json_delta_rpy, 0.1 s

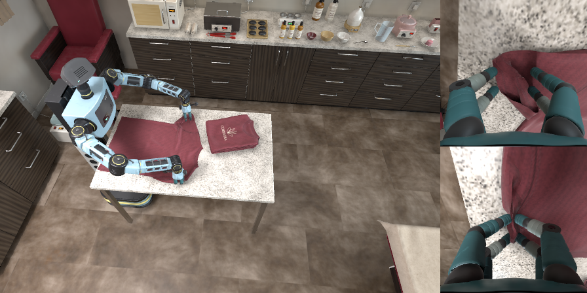R 582 -270 25, 0 0 -100, -6 100 0, 1, tips 19 -9 129, 19 8 129, -19 8 129, -19 -7 129. L 544 272 20, 0 0 -100, 33 -94 0, 51, tips 18 34 131, 19 -33 131, -19 -34 131, -19 33 131. Base. Camera 889 -1010 1540, -4 56 -83, 100 9 1

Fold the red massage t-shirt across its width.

{"right": {"position": {"x": 0.5, "y": -3.1, "z": 1.0}, "grip": 0.00}, "left": {"position": {"x": -0.2, "y": 2.0, "z": 0.8}}}
